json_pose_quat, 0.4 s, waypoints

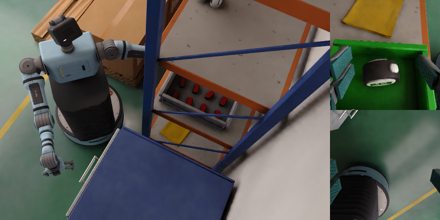R 553 -212 735, 0 0 -100, 0 -100 0, 120. L 300 598 686, 58 -50 -64, -63 -78 4, 90. Camera 1025 68 2367, -36 21 -91, 33 94 8
{"right": {"position": [0.553, -0.212, 0.735], "rotation": [0.000, 1.000, 0.000, -0.001], "gripper": 0.120}, "left": {"position": [0.300, 0.598, 0.686], "rotation": [0.159, 0.856, -0.294, 0.394], "gripper": 0.090}}

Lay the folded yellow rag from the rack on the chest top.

{"left": {"position": [0.305, 0.593, 0.690], "rotation": [0.155, 0.851, -0.326, 0.382]}}
